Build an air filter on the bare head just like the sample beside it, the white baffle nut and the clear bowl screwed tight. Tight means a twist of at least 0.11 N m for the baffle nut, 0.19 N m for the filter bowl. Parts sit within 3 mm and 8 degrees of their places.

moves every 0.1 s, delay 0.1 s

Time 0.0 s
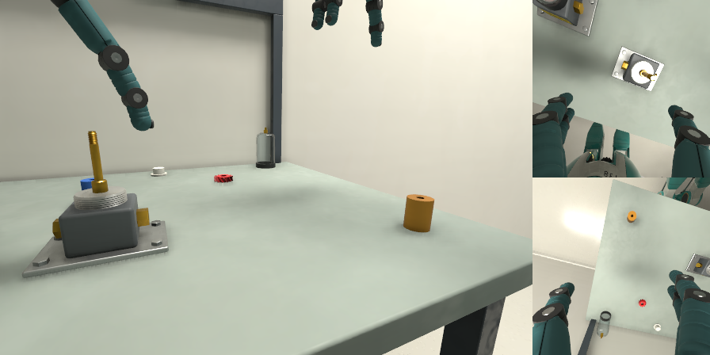C513 R536466360501600500425501434126t500425646i512574647m488574647e592432316 L459500301500600500576500565126t500575645i512426647m488426647e411443243 E459513

hold
E510500
E533499
E557498
E568497
E557498
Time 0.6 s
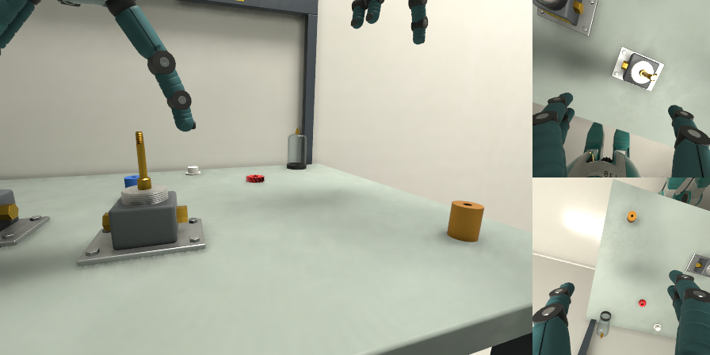C512 R555466354501600500416501446126t500425646i512574647m488574647e604432302 L471500306500600500584500554126t500575645i512426647m488426647e415443256 E467512

hold
hold
hold
hold
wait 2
L499500499
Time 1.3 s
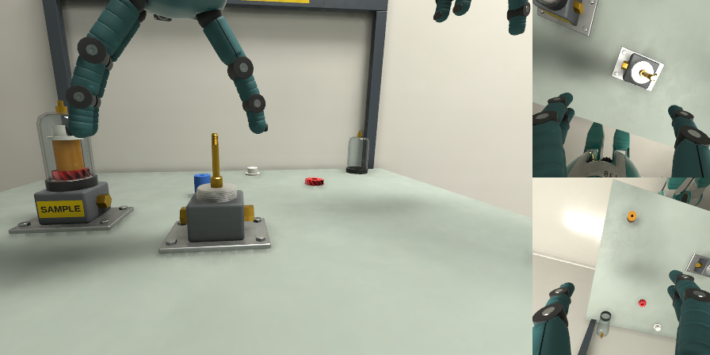C512 R575466344501600500408501460126t500425646i512574647m488574647e615432285 L484501310500600500592500540126t500575645i512426647m488426647e420443270 E476512

L492499492
L483499483
L474498474
L468497469
L465497466
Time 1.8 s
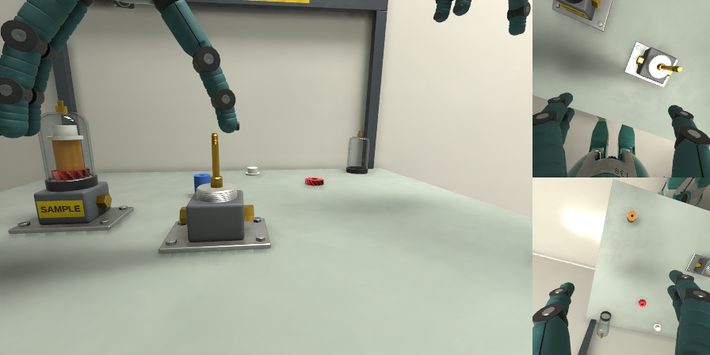C512 R575466344501600500408501460126t500425646i512574647m488574647e615432285 L475500302500600500592500540126t500575645i512426647m488426647e412442265 E476512

L464497465
L465497465e465496466
L465497465e467496463
L466498467e470499463
L468498469e472501462
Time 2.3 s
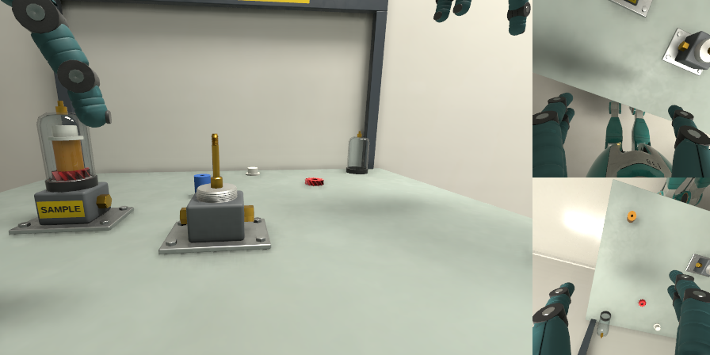C512 R575466344501600500408501460126t500425646i512574647m488574647e615432285 L456498283500600501592500540126t500575645i512426647m488426647e392441248 E476512

L475498475e480499468
L482498482e488499477
L491499491e493501488
hold
hold
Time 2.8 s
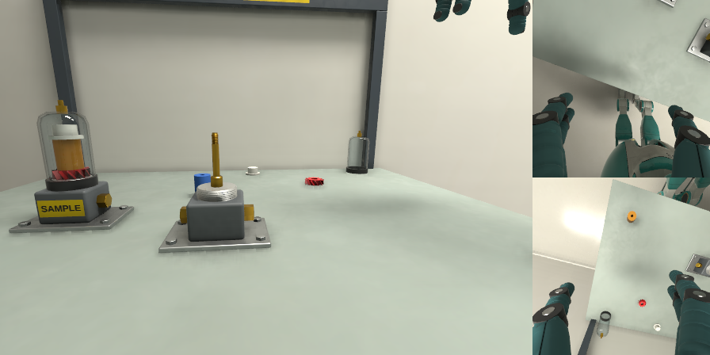C512 R575466344501600500408501460126t500425646i512574647m488574647e615432286 L446497274500600500592500540126t500575645i512426647m488426647e383441233 E476512

hold
L500500500
R501500500
R504501502500500501500
R508503505500499503500
R512504507501499504500e507507499
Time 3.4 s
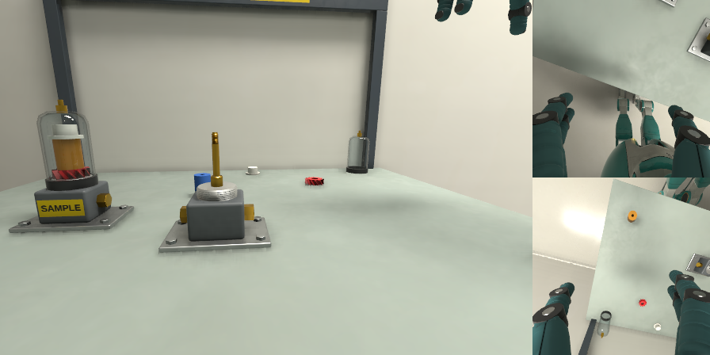C512 R575466344500600500408500460126t500425646i512574647m488574647e615432285 L446497274500600500592500540126t500575645i512426647m488426647e383441233 E476512

R515506509501498504500e508509499
R518508511501497505500e510514500
R521512513501497506500e511518501
R522515515501496508500e511521502
R521520516501495508500e510524505
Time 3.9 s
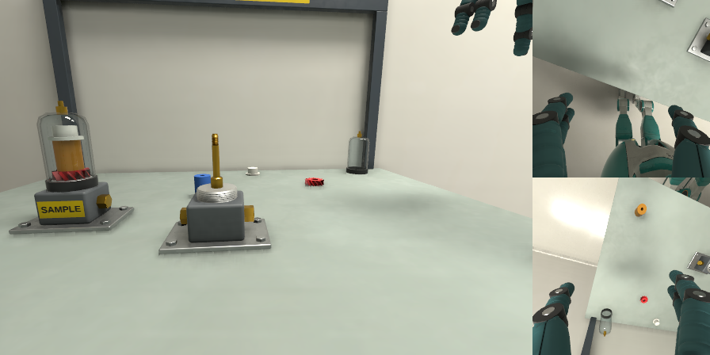C512 R585471350489599501411491456126t500425646i512574647m488574647e620439286 L446498274500600500592500540126t500575645i512426647m488426647e383441233 E476512

R519525518502494508500e509528507
R516530519501492508500e506529510
R510534521501490508500
R504538522501488507500
R497542522501486507500e493531520
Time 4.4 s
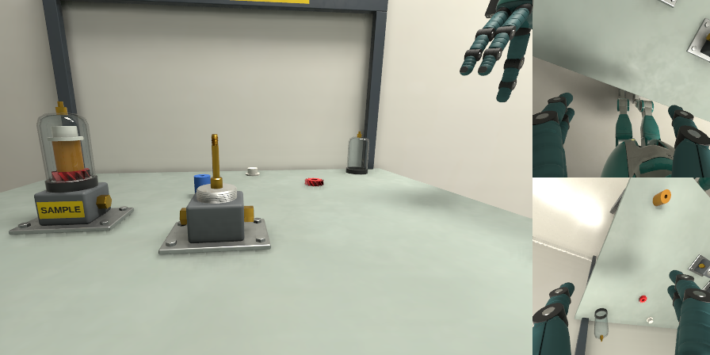C512 R593484359475597501419479445126t500425646i512574647m488574647e623454290 L446498274500600500592500540126t500575645i512426647m488426647e383441233 E476512

R489543523502484506500e489529520
R481542524502483505500e483526524
R473540523502481504500e477523528
R466537522503479503500e473520528
R460534521504478501500e469516528
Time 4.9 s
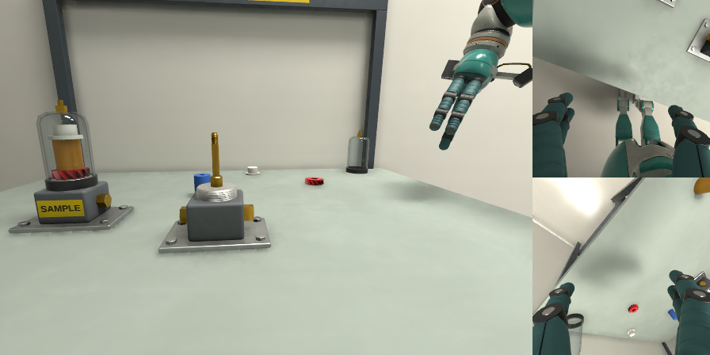C512 R584508372465593492446473421126t500425646i512574647m488574647e616469303 L446497274500600500592500540126t500575645i512426647m488426647e383441233 E476512

R456528521505477499500e464512528
R453520519505476498500e461505525
R452515517506476497500e460501524
R453508516507476496500e459497521
R455503515507476495500e458492518
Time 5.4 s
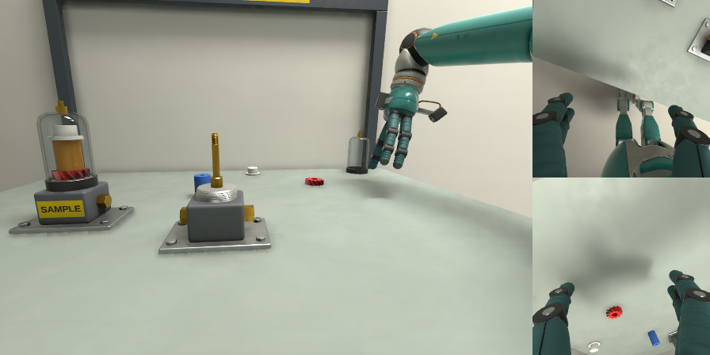C512 R560521382472595486485481403126t500425646i512574647m488574647e596475318 L446498274500600500592500540126t500575645i512426647m488426647e383441233 E476512

R458497514508477494500e460489515
R462492513508479493500e462487512
R466488512508481493500e465485508
R470487510508483493500e469485507
R474485509507484493500e471485503
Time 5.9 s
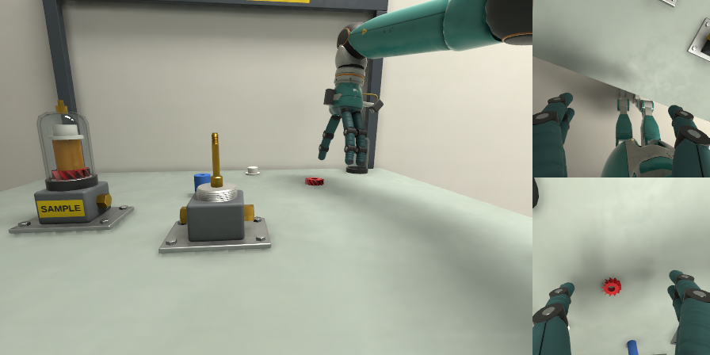C512 R540518390488599490523493403126t500425646i512574647m488574647e574469325 L446497274500600500592500540126t500575645i512426647m488426647e383441233 E476512

R479485508506487494500e475487502
R483485507506489495500e481488501
R487489505505492496500
R491491503503494497500
R496495502
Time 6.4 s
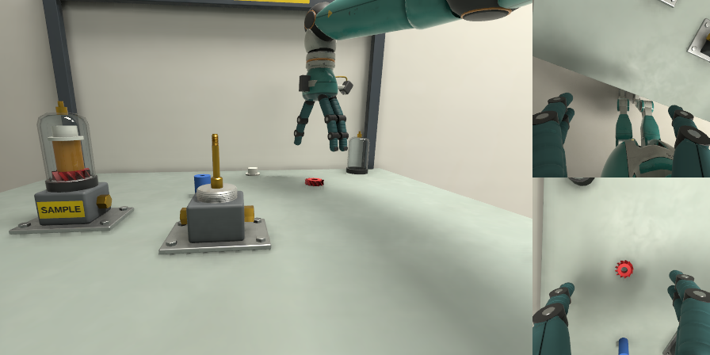C512 R531511393499600499542500409126t500425646i512574647m488574647e562462326 L446498274500600500592500540126t500575645i512426647m488426647e383441233 E476512

R497497501501499499500
R499500500
hold
hold
R501506499t500503500i500497500m500497500
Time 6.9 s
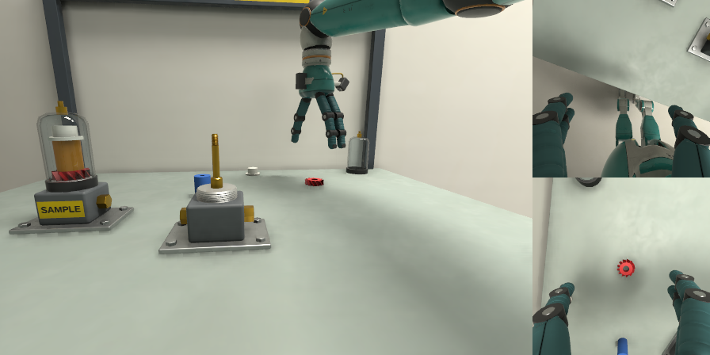C512 R530510394500600500544500410126t500425646i512574647m488574647e560461326 L446498274500600500592500540126t500575645i512426647m488426647e383441233 E476512

R501512497t500512500i500489500m500489500
R501517496i500488500m500488500
R500519496t500510499i500489499m500489499
R501522496t500507499i500490499m500490499
R501524496499500501500t500506500i500489500m500489500
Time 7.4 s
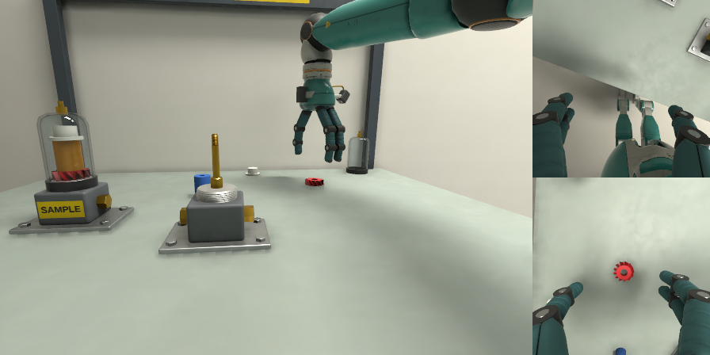C512 R530517392500600500544500410106t500437646i512560647m488560647e564465327 L446498274500600500592500540126t500575645i512426647m488426647e383441233 E476512

R501523498t500506500i500488500m500488500
R500521499t500506500i500487500m500487500
R499517499t500508500i500488500m500488500
R500514499t500508500i500489500m500489500
R500510500t500509500i500495500m500495500
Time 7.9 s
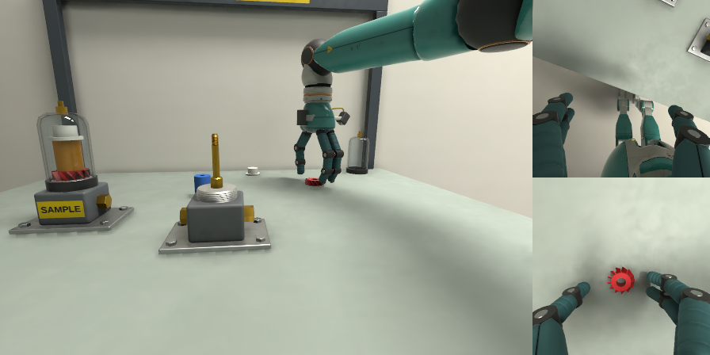C512 R531529391500600499544500410075t500449646i512541647m488541647e567470327 L446498274500600500592500540126t500575645i512426647m488426647e383441233 E476512

R500508500t500509500i500496500m500496500
Rt500509500
Rt500501500i500496500m500496500
Rt500507499i500491499m500491499
R500501501t500516497i500486497m500486497
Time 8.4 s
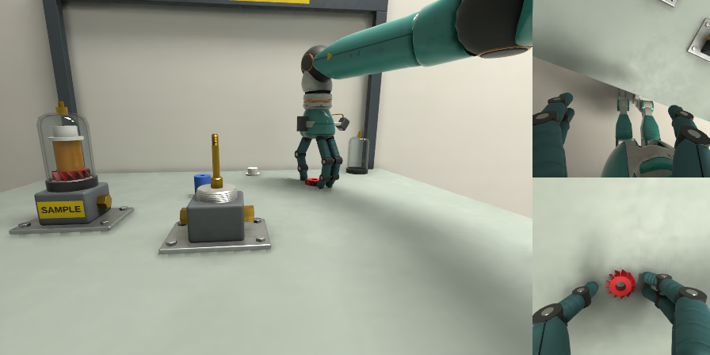C512 R531531391500600499544500410059t500459646i512536647m488536647e567472327 L446498274500600500592500540126t500575645i512426647m488426647e383441233 E476512

Rt500518497i500487498m500487498
Rt500501501i500499501m500499501
Rt500497502
Rt500502501i500499501m500499501
Rt500510498i500494499m500494499
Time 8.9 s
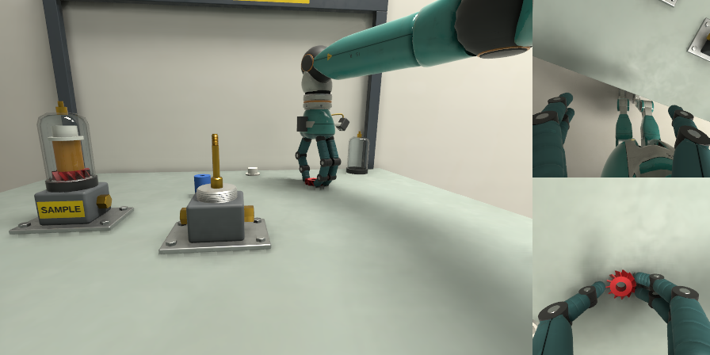C512 R531531391500600500544500410039t500469645i512526646m488526646e567472327 L446498274500600500592500540126t500575645i512426647m488426647e383441233 E476512

Rt500514497i500491498m500491498
Ri500491498m500491498
Rt500511497i500490498m500490498
Rt500511497i500489498
hold
R500499500
R499496499
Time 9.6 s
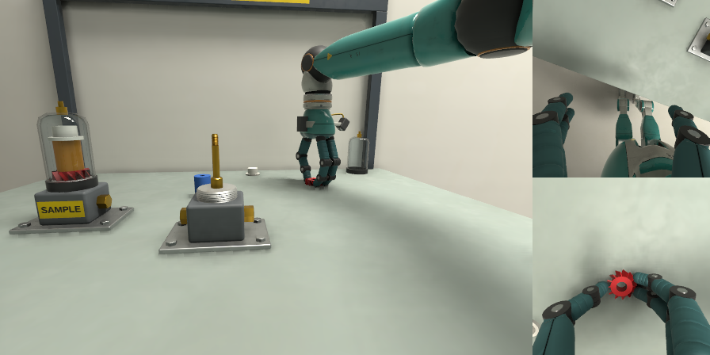C512 R531531391500600499544500410033t500474645i512524646m488524646e567472327 L446498274500600500592500540126t500575645i512426647m488426647e383441233 E476512

R496487495
R492478488
R486473477
R480472468
R477474462
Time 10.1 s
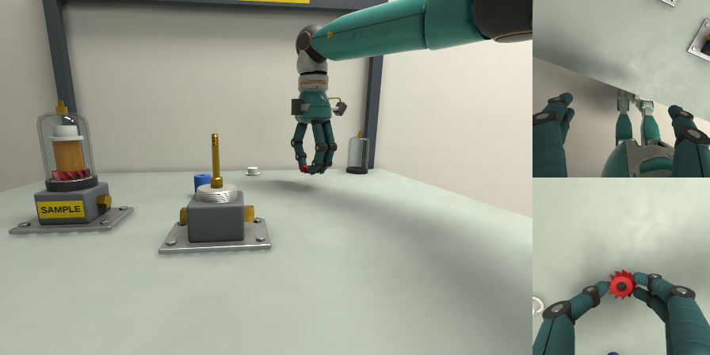C512 R526522384500600500544500410033t500474645i512524646m488523646e571468326 L446498274500600500592500540126t500575645i512426647m488426647e383441233 E476512

R475477460
R474478459
R474479459e502488498
R474481458e498487499
R474481458
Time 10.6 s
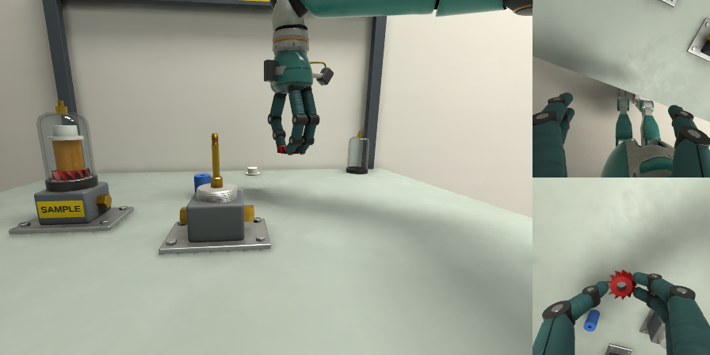C512 R512509363500600501544500410033t500474645i512524646m488524646e575461325 L446498274500600500592500540126t500575645i512426647m488426647e383441233 E476512

R474480458
R473480459
R473481458
R473482458
R474485459
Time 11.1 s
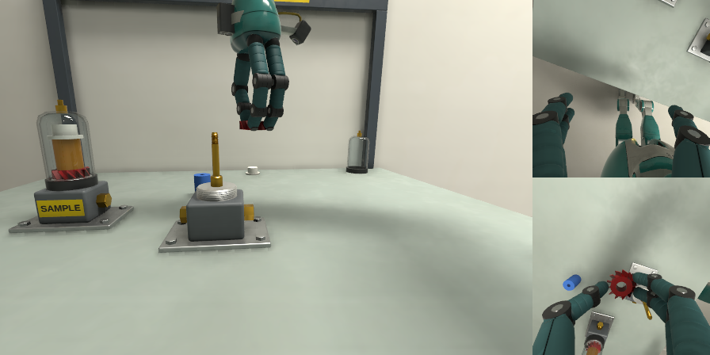C512 R498499340500600500544500410033t500474645i512524646m488524646e570456325 L446497274500600500592500540126t500575645i512426647m488426647e383441233 E476512

R476490461
R482498470
R488505481
R494505492
hold
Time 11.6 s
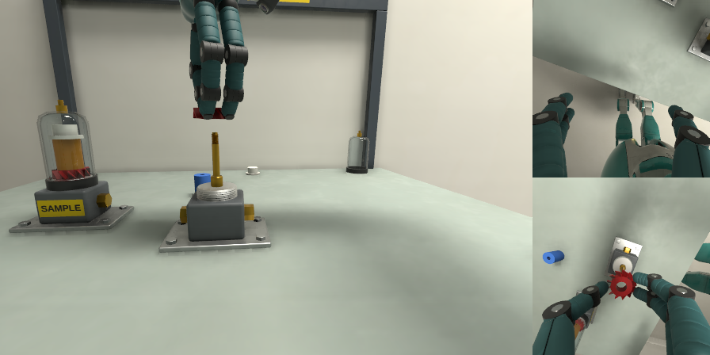C512 R488496325500600500544500410033t500474645i512524646m488524646e560453325 L446497274500600500592500540126t500575645i512426647m488426647e383441233 E476512

R500500500
hold
R501501500
R502505500
R504509500
R503516500
R502521500
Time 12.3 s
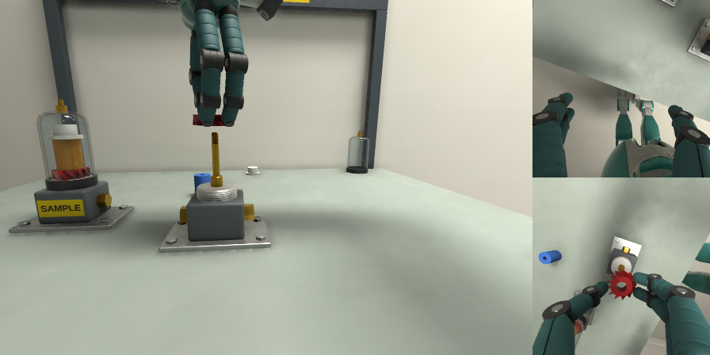C512 R489499324500600500544500410033t500474645i512524646m488524646e561455326 L446497274500600500592500540126t500575645i512426647m488426647e383441233 E476512

R500523499
R500522500
R500518500
R500513500
R500506500
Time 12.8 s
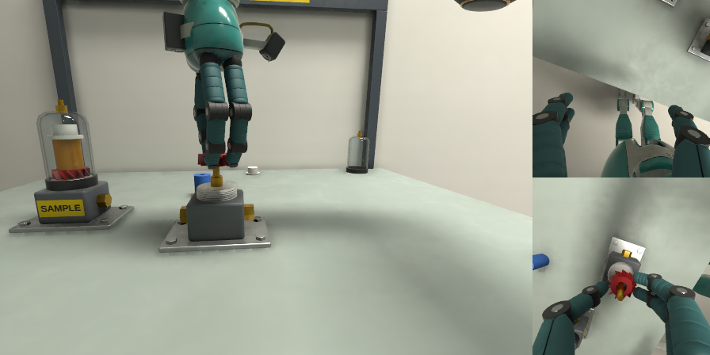C512 R489510324500600500544500410033t500474645i512524646m488524646e562460326 L446497274500600500592500540126t500575645i512426647m488426647e383441233 E476512

R500502500
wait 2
R500501500
R500503501
R500504501
R500504500
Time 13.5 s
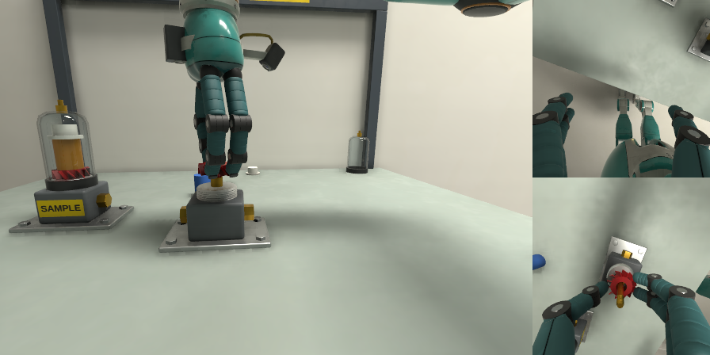C512 R489512325500600500544500410033t500474645i512524646m488524646e562461327 L446497274500600500592500540126t500575645i512426647m488426647e383441233 E476512

R500504500
R500505500
R500505500
R500505500
R500505500
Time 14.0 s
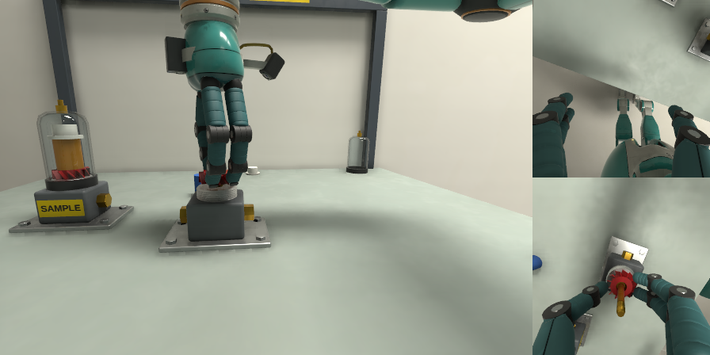C512 R489514325500600500544500410033t500474645i512524646m488524646e563463327 L446497274500600500592500540126t500575645i512426647m488426647e383441233 E476512

R500505500
Re501499500
R500500500
hold
hold
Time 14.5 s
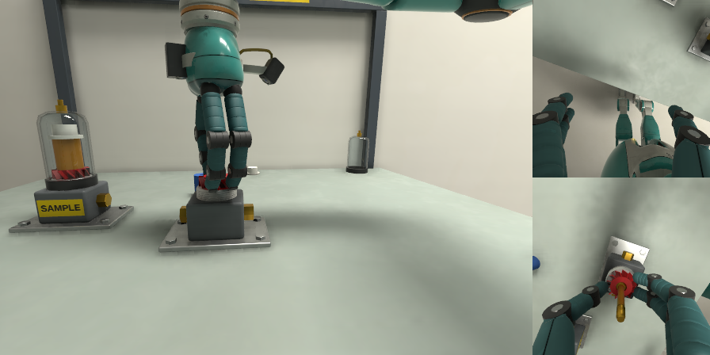C512 R489515325500600500544500410033t500474645i512523646m488523646e563462327 L446497274500600500592500540126t500575645i512426647m488426647e383441234 E476512

hold
hold
hold
R500500500t500510497i500491497m500492498 L488500495
Rt500505499i500496499m500496499 L475499489
R500499500t500499500i500501500m500501500 L464499483
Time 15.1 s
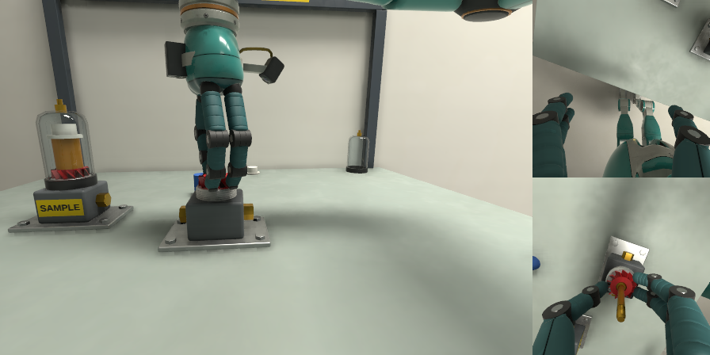C512 R489515325500600500544500410033t500473645i512523646m488523646e562462327 L443497272500600500592500540126t500575645i512426647m488426647e382441231 E476512

R500496500t500498500i500502500m500502500 L460499482
R500488500t500498500i500503500m500503500 L465499484
R500480500t500497500i500504500m500504500 L474499488
R500478500t500492500i500509500m500509500 L486500494
R500481500t500493500
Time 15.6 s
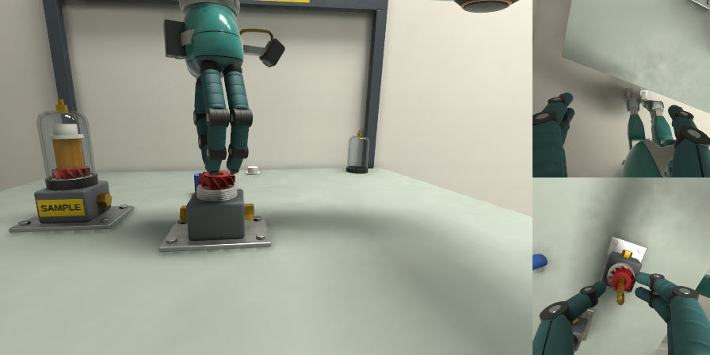C512 R489509325500600500544500410041t500470645i512528646m488528646e562460326 L426496265500600500592500540126t500575645i512426647m488426647e374444211 E476512

R500489500i500506500m500506500
hold
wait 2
B500500499
B500500489
B500500472
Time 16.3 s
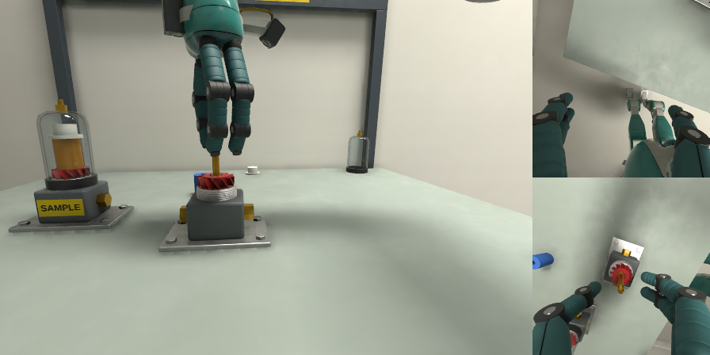C512 R489505325500600500544500410054t500464645i512535646m488535646e562458326 L425497265500600500592500540126t500575645i512426647m488426647e374444210 E476512

B500500455
B500500446
B500500448
B500500460
B500500479
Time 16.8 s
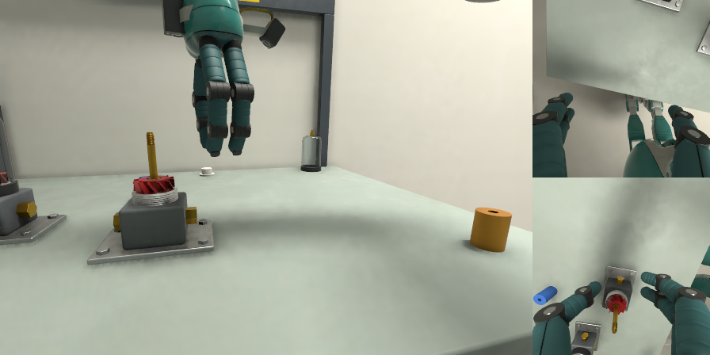C512 R489505325500600500544500410054t500464645i512535646m488535646e564458325 L425497265500600500592500540126t500575645i512426647m488426647e374444213 E476512

hold
hold
hold
hold
hold
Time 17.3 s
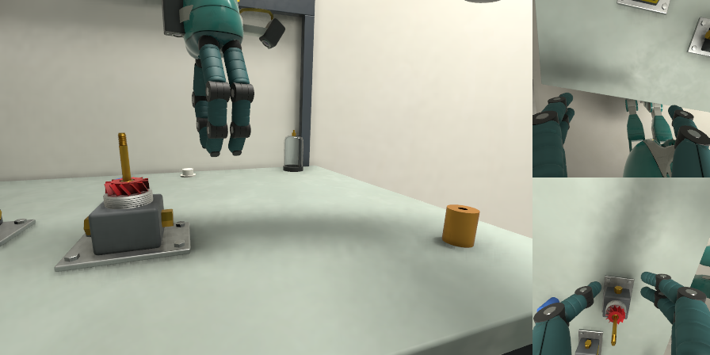C512 R489505325500600500544500410054t500464645i512535646m488535646e562458326 L425497265500600500592500540126t500575645i512426647m488426647e374444210 E476512

R513501499t500505500i500495500m500495500
R528503498
R542504497t500505500
R550505497
R554505496
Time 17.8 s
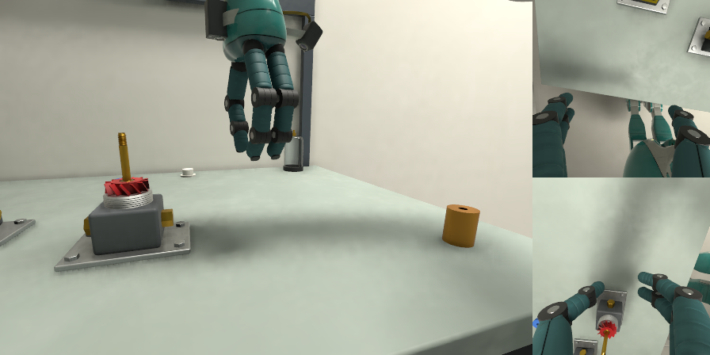C512 R502507323500600500544500410045t500469645i512531646m488530646e573458325 L425497265500600500592500540126t500575645i512426647m488426647e374444210 E476512

R554505496t500504500i500497500m500497500
R554506496t500500501i500499500m500499500
R554506496t500499500
R554506497
R554506497
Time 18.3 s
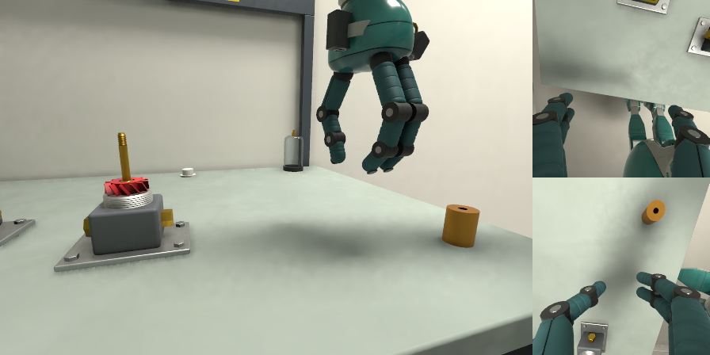C512 R531510321500600500544500410042t500470646i512529646m488529646e602456313 L425497265500600500592500540126t500575645i512426647m488426647e374444210 E476512

R552507496
R549509496
R539510497
R527510499
R513506500
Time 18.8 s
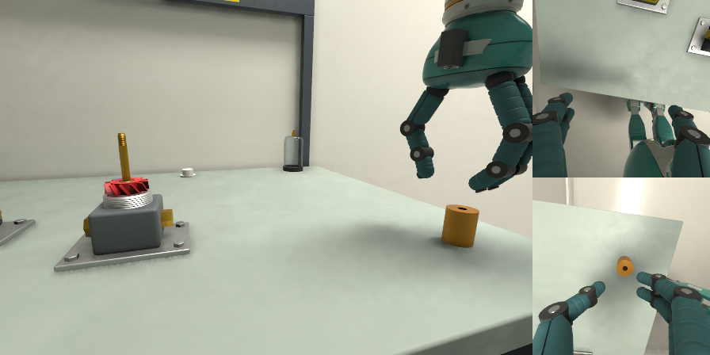C512 R556514319500600500544500410043t500469645i512529646m488529646e622448290 L425497265500600500592500540126t500575645i512426647m488426647e374444210 E476512

R504502500500500500500
hold
hold
R501508501
R501517501
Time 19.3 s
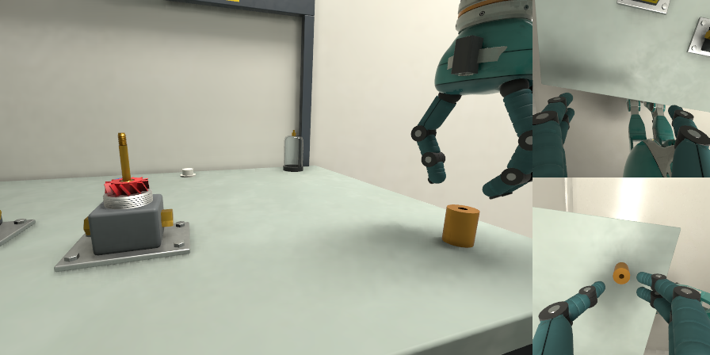C512 R558515319500600500544500410043t500469645i512529646m488529646e624447286 L425497265500600500592500540126t500575645i512426647m488426647e374444210 E476512

R501522501
R501521500
R500517500
R500511500
R500506500
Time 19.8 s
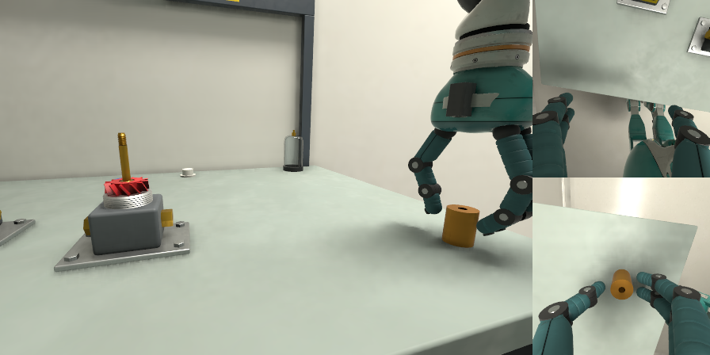C512 R558525319500600500544500410043t500469645i512529646m488529646e623449288 L425497265500600500592500540126t500575645i512426647m488426647e374444210 E476512

hold
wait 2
Rt500505500i500495500m500496500
hold
Rt500505500m500496500
Rt500505500i500495500m500496500
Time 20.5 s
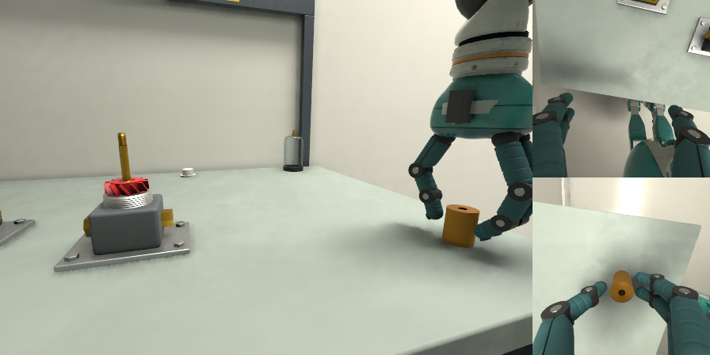C512 R558526319500600500544500410038t500471645i512527646m488527646e623449289 L425497265500600500592500540126t500575645i512426647m488426647e374444210 E476512

Rt500505500m500496500
Rt500505500i500495500m500496500
Rt500505500i500495500m500496500
Rt500499500i500496500m500496500
Ri500500501m500496500
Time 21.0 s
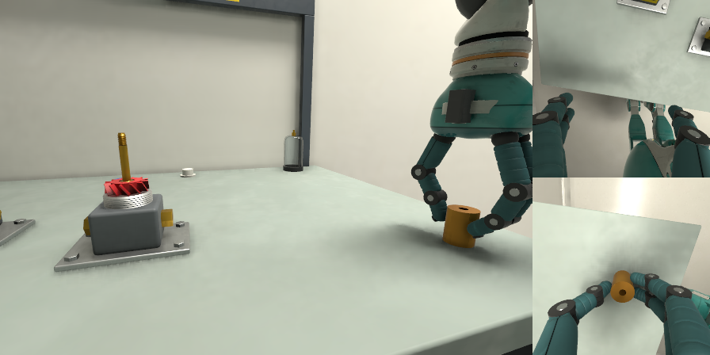C512 R558526319500600500544500410024t500479645i512520647m488521646e623449289 L425497265500600500592500540126t500575645i512426647m488426647e374444210 E476512

Rt500505498i500497499m500498499
Rt500514496i500492497m500493498
Rt500516495i500490496m500491497
Rt500513496m500490497
Rt500513495i500489496m500489496
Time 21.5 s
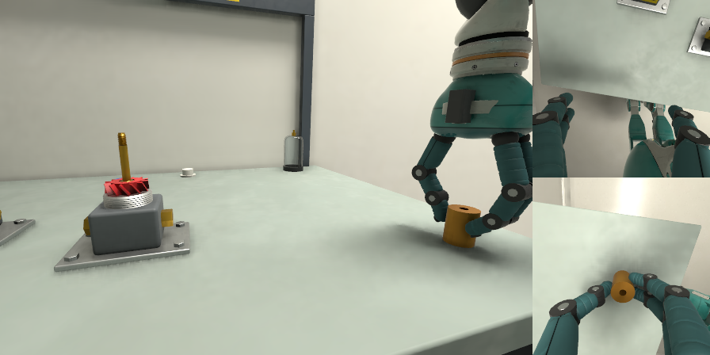C512 R558526319500600500544500410020t500481645i512518646m488519646e623449289 L425497265500600500592500540126t500575645i512426647m488426647e374444210 E476512

R500499500
R500498500t500514495m500488496
R497491500i500488496
R490482500
R478475500t500515494
R465473499t500516494i500487496m500487496
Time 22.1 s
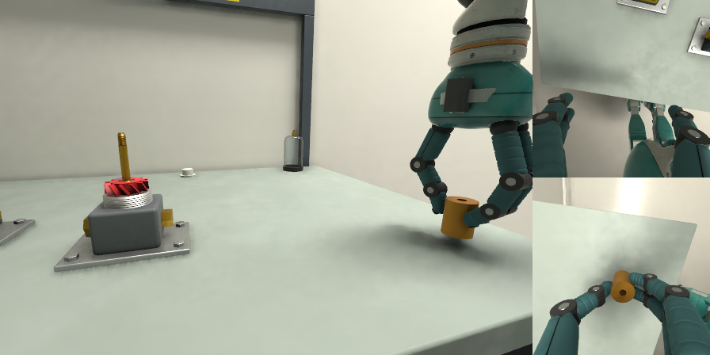C512 R557523319500600500544500410020t500481645i512518646m488519646e623449289 L425497265500600500592500540126t500575645i512426647m488426647e374444210 E476512

R457474499t500518493i500486495m500486495e473511537
R452477499i500485495m500485495e465507540
R450479499e459507540
R450481499e455506537
R450481499
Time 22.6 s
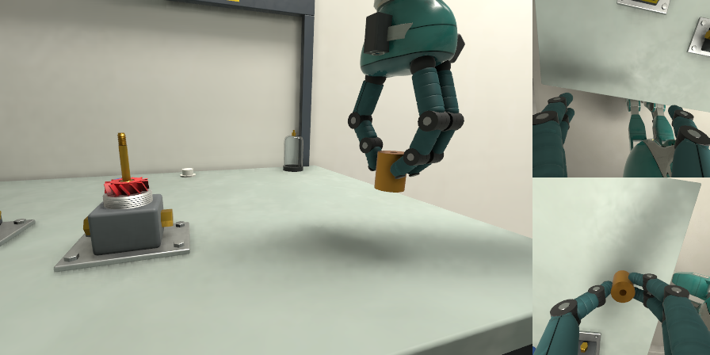C512 R537511319500600500544500410020t500481645i512518646m488519646e607454308 L425497265500600500592500540126t500575645i512426647m488426647e374444210 E476512

R450482499
R450482498
R450482499
R450482499
R450483499
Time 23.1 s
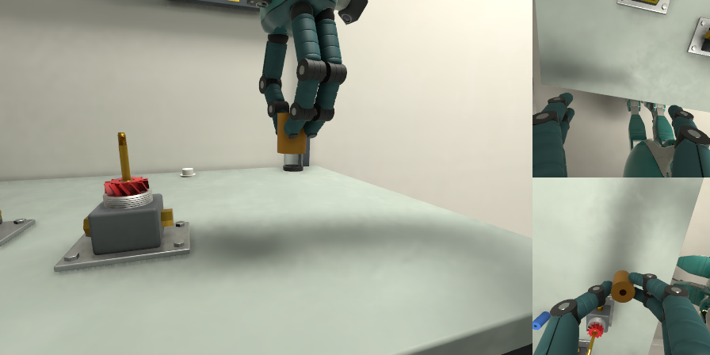C512 R507500319500600500544500410020t500481645i512518646m488519646e580454322 L425497265500600500592500540126t500575645i512426647m488426647e374444210 E476512

R450483498
R450484499
R450486499
R451489499e454483492
R459494499e464481490
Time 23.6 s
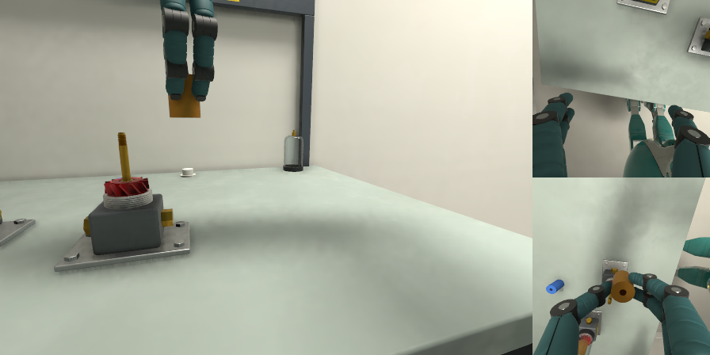C512 R480491319500600499544499410020t500481645i512518646m488519646e551451325 L425497265500600500592500540126t500575645i512426647m488426647e374444210 E476512

R471502499
R484506500
hold
hold
hold
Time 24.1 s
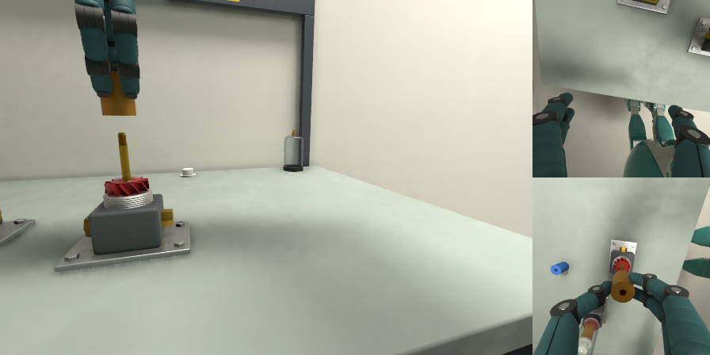C512 R466491318500600499544499410020t500481645i512518646m488519646e539447322 L425497265500600500592500540126t500575645i512426647m488426647e374444210 E476512

hold
R500501500
R499503500
R499505499
R500506499
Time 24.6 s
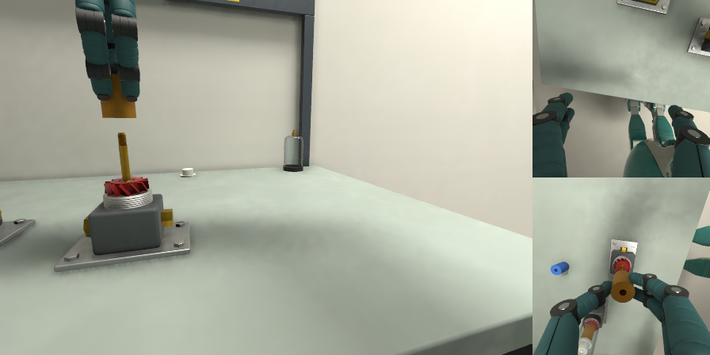C512 R466492318500600500544500410020t500481645i512518646m488519646e539447322 L425497265500600500592500540126t500575645i512426647m488426647e374444210 E476512

R500506500
R500505500
R500505500
R500505500
R500505500
